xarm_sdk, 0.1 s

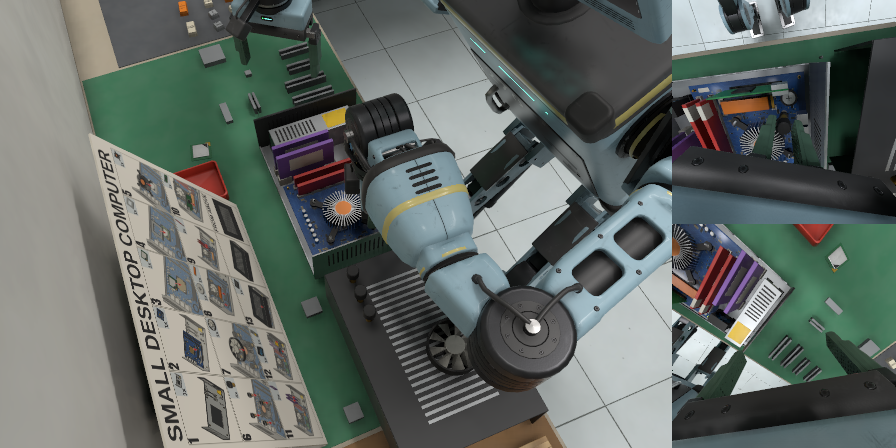R 401 -278 957, 0 0 -100, 70 -71 0, 110. L 388 -1 859, 0 0 -100, 47 88 0, 23. Base. Camera 668 400 1641, -24 -45 -86, -87 50 -2
right.set_servo_cartesian([400.7, -278.2, 956.7, -179.9, -0.2, 44.7])
right.set_gripper_position(850)
left.set_servo_cartesian([388.2, -1.3, 859.2, -180.0, 0.0, 151.6])
left.set_gripper_position(175)
base.move(0.0, 0.0, 0.0)

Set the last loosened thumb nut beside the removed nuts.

right.set_servo_cartesian([400.7, -278.1, 956.6, -179.9, -0.2, 44.7])
left.set_servo_cartesian([387.2, -1.5, 859.2, -180.0, 0.0, 122.1])
